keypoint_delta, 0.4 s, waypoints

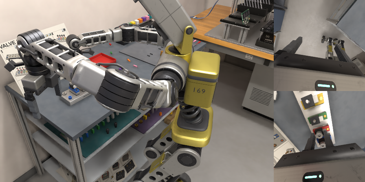R -304 710 1098, 0 100 0, 69 0 -72, 29. L -279 488 608, 0 100 0, 30 0 95, 110. Base. Camera 805, 0 59 81, 100 -1 0

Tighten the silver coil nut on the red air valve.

R500500500487500490513500510 L500500500
